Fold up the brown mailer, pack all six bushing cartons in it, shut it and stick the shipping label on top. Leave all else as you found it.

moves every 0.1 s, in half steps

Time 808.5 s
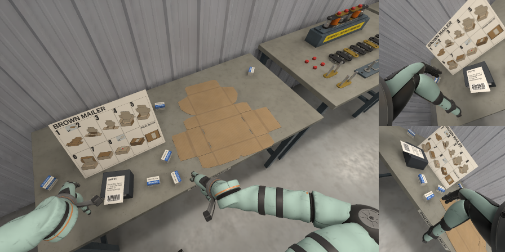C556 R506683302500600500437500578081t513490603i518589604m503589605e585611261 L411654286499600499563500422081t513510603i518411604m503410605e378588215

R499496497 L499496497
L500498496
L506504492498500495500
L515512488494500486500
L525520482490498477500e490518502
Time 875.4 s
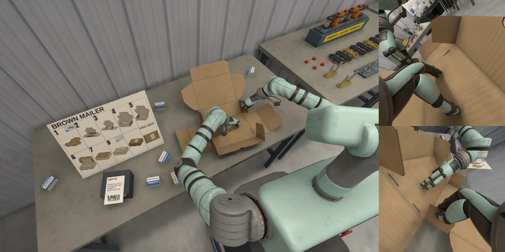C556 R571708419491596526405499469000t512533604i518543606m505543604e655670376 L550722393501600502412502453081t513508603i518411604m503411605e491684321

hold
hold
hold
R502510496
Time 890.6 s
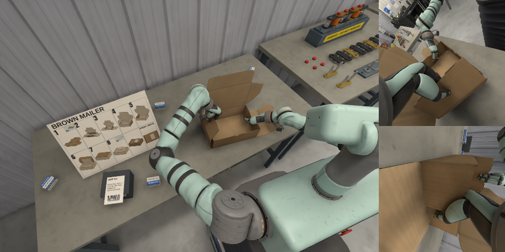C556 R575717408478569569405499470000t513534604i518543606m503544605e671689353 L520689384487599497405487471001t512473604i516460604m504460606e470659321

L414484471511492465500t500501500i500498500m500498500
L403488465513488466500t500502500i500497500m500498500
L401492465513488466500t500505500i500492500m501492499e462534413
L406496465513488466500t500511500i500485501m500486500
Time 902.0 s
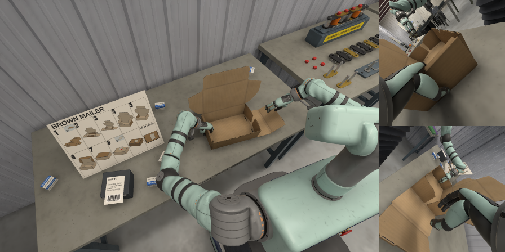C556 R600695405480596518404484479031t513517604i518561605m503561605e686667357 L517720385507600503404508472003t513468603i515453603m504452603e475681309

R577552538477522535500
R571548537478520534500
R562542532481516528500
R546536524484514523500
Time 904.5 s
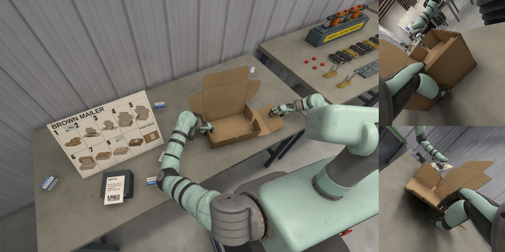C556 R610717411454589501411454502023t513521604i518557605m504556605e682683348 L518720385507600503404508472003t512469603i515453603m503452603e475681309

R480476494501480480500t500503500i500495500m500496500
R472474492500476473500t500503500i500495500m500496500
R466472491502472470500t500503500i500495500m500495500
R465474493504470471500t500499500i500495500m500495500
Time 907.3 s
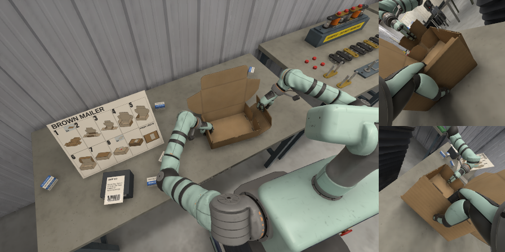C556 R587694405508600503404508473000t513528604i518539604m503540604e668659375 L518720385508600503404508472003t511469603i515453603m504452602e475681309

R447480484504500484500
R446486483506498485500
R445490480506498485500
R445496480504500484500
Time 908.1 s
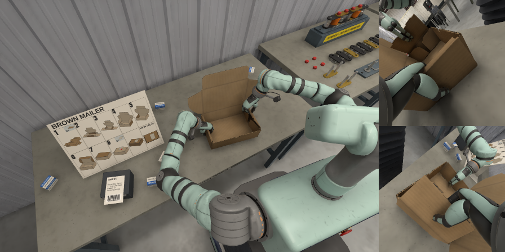C556 R570692400527596508408528474000t513528604i518538604m503539604e648653384 L518720385507600503404508472003t511469603i515453603m504453602e475681309

hold
R498498499
R503494499499500506500t501514495i499492496
R518484505495500518500t500504499i500498499m500499500
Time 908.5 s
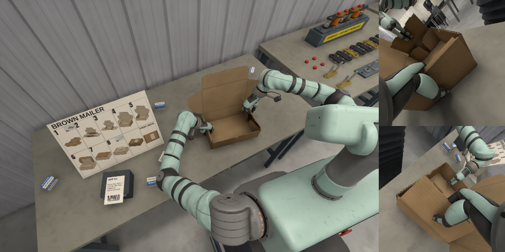C556 R570692400524597508407525474000t513528604i520539604m503539604e648653384 L517720385507600503404508472003t511469603i515453603m505452602e475681309

R540476510492500529500t500499500i500501500m500501500
R568476517489504535500t500498500i498501500m500502500
R588482525490508537500t500498500i499501500
R598484528491510538500t500498500i500502500m500503500
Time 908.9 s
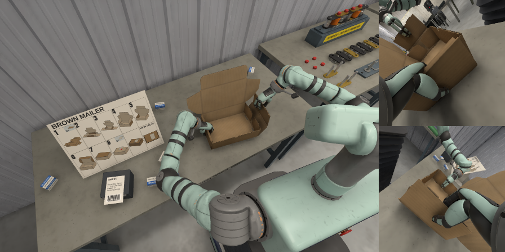C556 R585687404497600500403497477003t513525604i518540604m503541604e666657377 L517720385508600503404508472003t511469603i515453603m505452602e474682309

R601486527491512536500t500494500i500510501m500509501
R601494527491514534500t500490500i500517501m500513500e573524437
R594506526493514535500t500486500i499522501m500521501
R582524520496512534500i499518500m500517501
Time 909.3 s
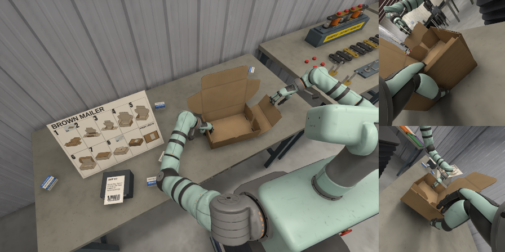C556 R602687409474596496405473486025t513517604i519555605m503554604e683662363 L517720385508600503404508472003t511469603i515453603m505452602e475681309

R562540514498510530500t500494500m500512501
R528554503496506525500t499500500
R493560492496500521500t500502500
R466548487499496515500
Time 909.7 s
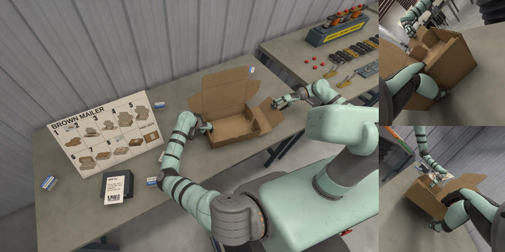C556 R608699410453588494413452491041t513512604i518566605m503566605e684673355 L518720385507600503404508472003t511469603i515453603m505453602e475681309

R451526486499492511500t500501500
R441498483500488509500
R435476482500488509500
R430478482499488506500
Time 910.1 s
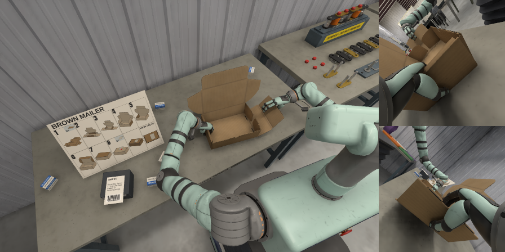C556 R596699407448585490417447484040t513513604i518566605m503566605e677679357 L518720385507600503404508472003t511469603i515453603m505452602e475681309

R429488481498488504500 Lt502472486i502515493
R433500481499488502500
R439510482500490500500
R447520484 Li503516492
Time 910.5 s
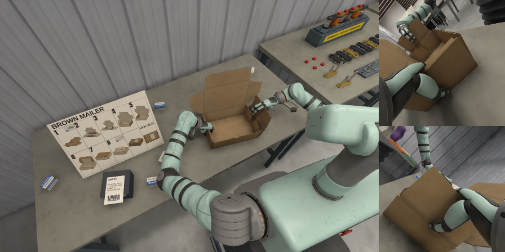C556 R580699402448584484419445477043t513510604i518566605m503566605e668682362 L518720385507600503404507472004t510470604i514454603m505453602e475681309

R459526488
R472536492503500495500t500505500
R482546495504500488500t501512500i500496500m500498500 Lt503471485i502515493
R484548496504500484500t501524499i500491499m500496499
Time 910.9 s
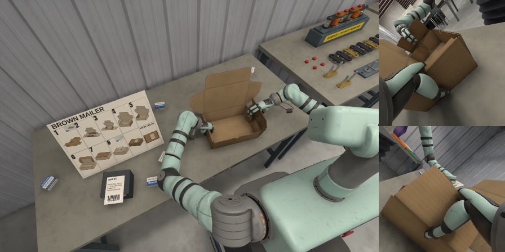C556 R577703402455589487415454476059t513494604i518565605m503565605e665681364 L518720385506600503404507472003t510470604i516454603m505453601e475681310

R482544495504500484500t501535497i500487498m501493498
R482534495501500494500t501538497i500488498 Lt504471485i500511495m499508496
R484530496498498504500
Rm500499500 Lt504470484i499509495
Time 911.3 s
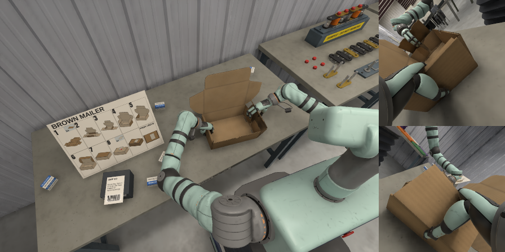C556 R576704402464593491410463475050t514494604i518556604m504559603e665679367 L518720384506600503404507472004t510470604i518454603m503453602e475681309

Ri499497499 Lm500506497
R485524494
R485504494
R485480494
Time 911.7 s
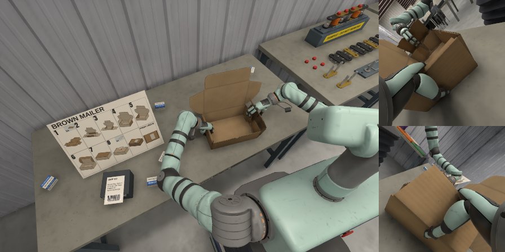C556 R575702401464593490411463475048t514496604i517555603m504559604e665678367 L518720384506600503404507472004t511470604i518454603m503453602e475681309

R489454494
R497434496i500498500
R500426500t500516498i500497500m500496500
R502426501t500505500 Lt504472485i499512495
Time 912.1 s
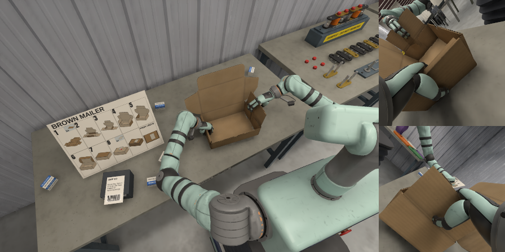C556 R574689402461592489412460475018t514525603i517553603m504557604e666673370 L517720385507600503404508472003t511469603i518453603m503452602e474681309

R503438499t499500501i501500501m500497501
R502452496
R501472498t499500500m500499501
Rt500494501i500508502m500505501 Lt505473486i500514494m501507497
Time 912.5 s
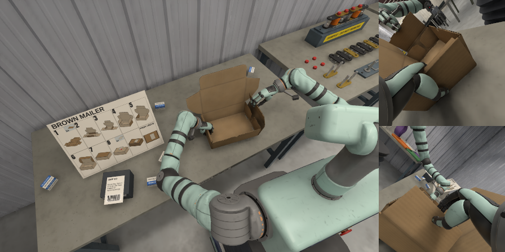C556 R575680401461591489412459475018t513524604i518553604m504555605e667668372 L518720385508600504404509472003t511468603i517452603m502452602e475682309

Rt500487501i500513502m500511501
Rt500486500i500512501
Rt500488500 Li498511496
Rt500492500
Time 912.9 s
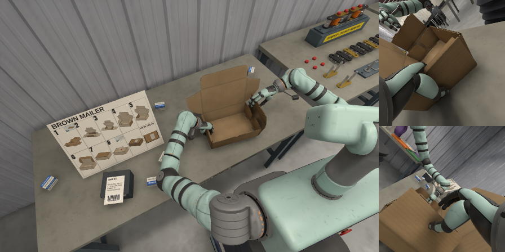C556 R575680402460591489412459475044t513509604i518566605m504566606e667668372 L518720385507600504404508472004t511468603i519453604m503452602e475681309

Rt500496500
Rt500499500 Li498512495
Rt500502500 Li499513494
R513496500500502500500t500503500 L502504496499500502500
R536490505501506498500t500504500 L502504496497502505500
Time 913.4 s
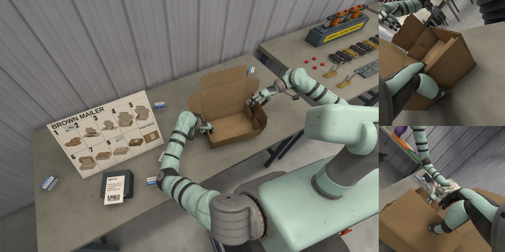C556 R576680402460591489412459476046t513507604i518566605m504566606e668668371 L518720385507600503404507472003t511468603i519453604m503452602e475681309

R559490508501508498500t500505500 L502504496498502508500
R578494511501510498500 L504502497498502508500
R591502516499512497500 L503502495497502510500
R596508518499514497500 L500502496497502510500
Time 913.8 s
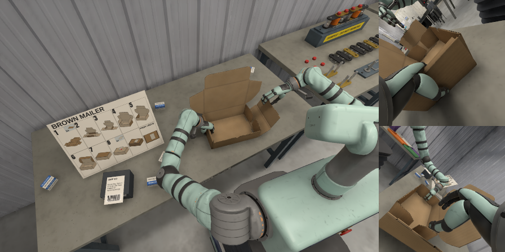C556 R593680405461592492410460483042t513512604i518566605m504566606e680665365 L518720385500600501404500473003t511468603i519453604m503452602e475680311

R591516520500512500500 L499502497497502505500
R578526518500510500500
R564530515500508500500
R548530511499506502500
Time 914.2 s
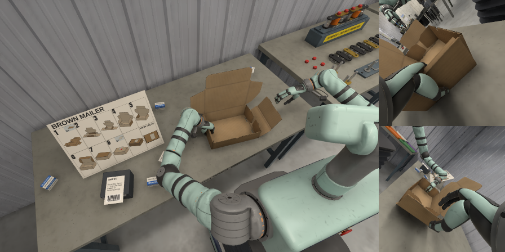C556 R611685410460591496409459490042t513512604i518566605m504566606e688665356 L518720385498600500403498474003t512468603i519452604m503452602e475679312

R530522507499504502500 Lt505473486m501508496
R512508502 L499502497499500502500
hold
R497496496501500498500
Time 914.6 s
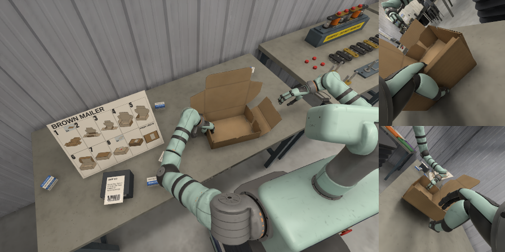C556 R615688411459591496409458492042t513512604i518566605m504566606e689666354 L518720385497600500404497474003t512468603i519452604m503452602e475679312

hold
hold
hold
R496526495500500504500
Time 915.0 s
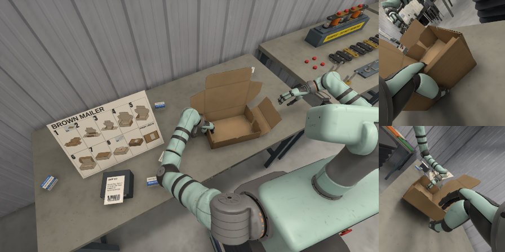C556 R615688411459591496409459492042t513512604i518566605m504566606e689666354 L518720385497600500404497474003t512468603i519452604m503452602e475679312

R493552492500502509500
R486558488499502511500e487542486
R475556487499500511500
R466542487500498509500 Lt506473486
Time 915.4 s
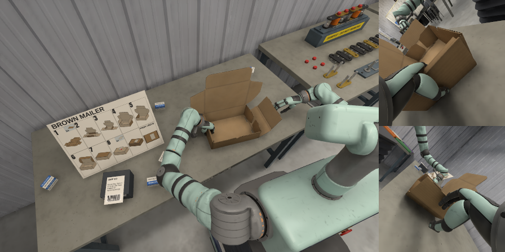C556 R610702409451587495413451493042t513512604i518566605m504566606e686675351 L518720385497600500404497474003t512468603i519452604m503452602e475679312

R461522489500496504500
R464502491501496503500
R469486491502496501500
R456472489501492503500
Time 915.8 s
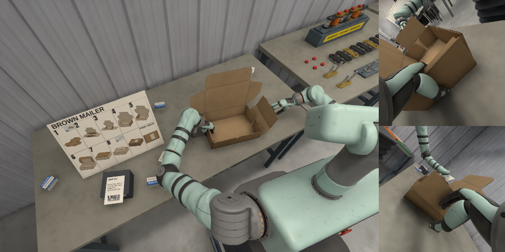C556 R602702407450586494415449489042t513512604i518566605m504566606e683679352 L518720385497600500403497474003t512468603i519452604m503452602e475679312

R438466486499488506500
R428474483498486508500
R424484481499486506500 Li497514493
R429498481499488502500
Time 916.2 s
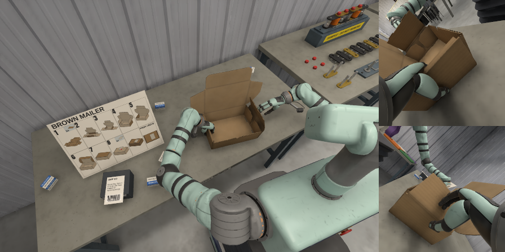C556 R586698403447584487418445481041t513512604i518566605m504566606e674681359 L518720385497600500403497474003t512468603i518452604m503452602e475679312

R439510484500492500500
R450520488 Li500515493
R462526491
R477526492503500495500
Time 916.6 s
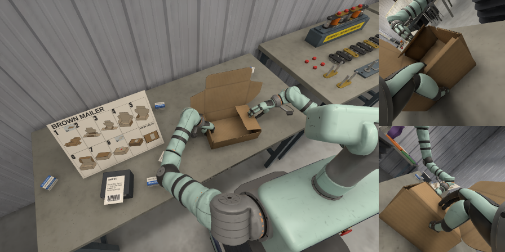C556 R577703401447584486419446479041t513512604i518566605m504565605e667684361 L518720385497600500403497474003t512468603i515452603m503452602e475679312

R488524494504500488500m499502500
R489520494506500480500
R489518494506500476500
R495512497504500484500
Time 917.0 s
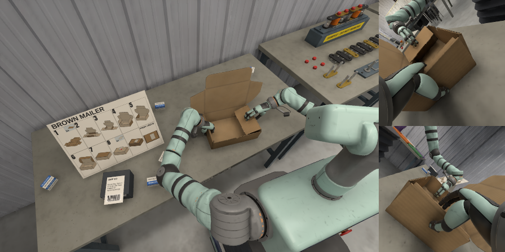C556 R575708400459591489412458477042t513512604i518567605m503567605e665683363 L518720385497600500403497474003t512468603i515452603m503452602e475679312

Ri500499500 Li502516492
Rm500499501
hold
R499500497501500498500t500503500m501500500
